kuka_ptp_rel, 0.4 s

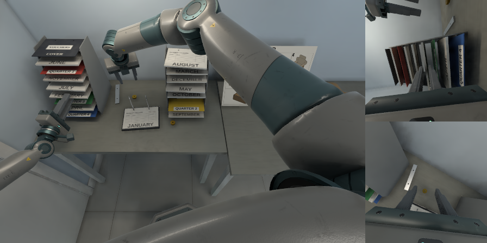R joints 91 -2 -120 55 -91 53 -121, 817 35 142, 37 2 -93, 6 -100 1, 61. L joints 40 50 -72 84 -86 -28 60, 777 313 138, 94 -34 0, 0 0 -100, 17. Torso joints 742. Base. Camera 124 -20 715, 53 -18 -83, -31 -95 0

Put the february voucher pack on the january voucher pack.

L: PTP_REL {A1 0.41, A2 -0.59, A3 0.07, A4 -0.90, A5 -0.41, A6 0.40, A7 0.50}
